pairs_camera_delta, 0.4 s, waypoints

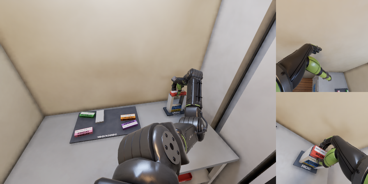R 266 1 837, -2 78 62, -16 -62 77, 34, tips 14 20 124, 25 68 125, 6 69 125, -10 43 56, -22 42 51. L -414 -51 -101, -29 8 95, 90 -32 30, 96, tips 15 12 123, 21 -106 124, 4 -106 125, -13 -107 122, -28 -104 102. Base. Head -79 33. Camera 1448, 0 -83 -55

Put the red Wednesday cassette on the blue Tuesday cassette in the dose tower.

R: position x=-1 y=+7 z=+5 rotation rx=-0.1 ry=+0.0 rz=+0.0 grip=-15 thumb thumb_x=+4 thumb_y=+39 thumb_z=-14 index index_x=-3 index_y=-20 index_z=-6 middle middle_x=-1 middle_y=-18 middle_z=-7 ring ring_x=+0 ring_y=+0 ring_z=+0 little little_x=+0 little_y=+0 little_z=+0 | L: position x=+0 y=+0 z=+0 rotation rx=+0.0 ry=+0.0 rz=-0.1 | base forward=+0 left=+0 turn_left=+0.0 | head pan=+0.1 tilt=+0.0
